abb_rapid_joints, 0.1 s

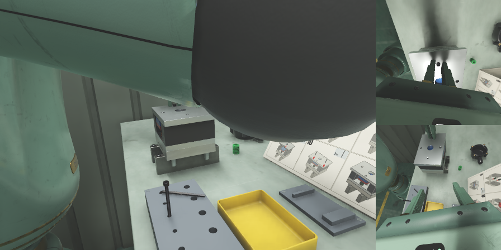R joints 77 36 -53 84 -106 112 82, 511 -116 248, -23 67 -70, 95 32 0, 70. L joints 73 42 -60 120 133 -140 -161, 417 179 170, 0 0 -100, 95 -30 0, 16. Torso joints 305. Base. Camera 265 -479 287, 26 92 -27, 95 -29 -7
T_ROB_R: MoveAbsJ [76.7,35.7,-52.5,84.2,-106.0,111.7,82.2], vmax, fine, tool0;
T_ROB_R: g_MoveTo 69.6;
T_ROB_L: MoveAbsJ [72.7,41.9,-60.4,120.4,133.4,-140.3,-161.4], vmax, fine, tool0;
T_ROB_L: g_MoveTo 15.9;
Set_torso [304.7];
Set_base [0.0,0.0,0.0];

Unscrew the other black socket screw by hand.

T_ROB_L: MoveAbsJ [72.8,41.9,-60.4,120.5,133.5,-140.3,-161.3], vmax, fine, tool0;
T_ROB_L: g_MoveTo 3.3;
Set_base [0.1,0.2,0.0];
